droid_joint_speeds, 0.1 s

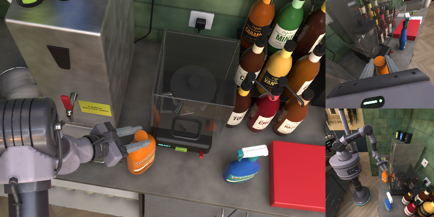R joints -60 61 114 85 -62 11, 435 311 254, 81 -8 -58, -10 -100 0, 38. Torso joints 484. Camera 207 -32 1303, 29 33 -90, 81 -59 4

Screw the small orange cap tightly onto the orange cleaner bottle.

[0.28, -0.03, 0.04, 0.05, 0.04, 0.00, 0.74, 0.000]
